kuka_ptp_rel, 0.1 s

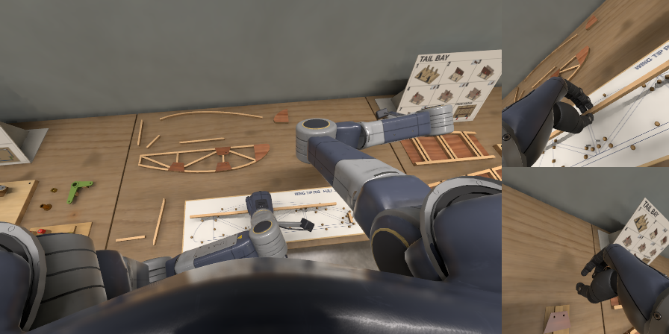R joints -1 60 86 86 -27 -73 -63, 467 -522 152, 0 0 -100, 91 -42 0, 6, tips 15 32 124, 16 62 126, 6 44 75, -10 40 66, -21 39 60. L joints -63 0 -16 106 -37 -95 72, 246 -65 90, 1 -1 -100, -100 1 -1, 4, tips 15 -37 124, 23 -56 125, 6 -56 125, -10 -43 56, -22 -42 50. Torso joints 735. Base. Head -6 63. Camera 96 -8 716, 45 -4 -89, -10 -100 0

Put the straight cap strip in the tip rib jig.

R: GRIP(6.2)
L: PTP_REL {A1 -1.63, A2 1.82, A3 -1.56, A4 -1.73, A5 0.18, A6 -1.62, A7 2.57}
L: GRIP(0.0)
